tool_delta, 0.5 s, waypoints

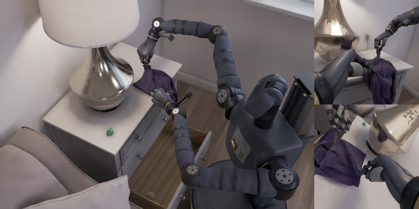R -43 1204 1351, -1 100 -2, -65 -2 -76, 0, tips 15 53 120, 24 56 127, 5 38 118, -10 43 56, -22 41 51. L 34 1211 1151, 2 61 80, 80 47 -37, 0, tips 13 -42 126, 25 -47 125, 6 -52 128, -12 -74 122, -22 -42 51. Camera 2007, 1 75 66, 100 -1 0

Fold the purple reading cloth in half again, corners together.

R502494506500500516500t505520488i495479491m500499499r500499501l500501501 L500500500500499499500t507461481i493516492m498522486r500500500l500501500
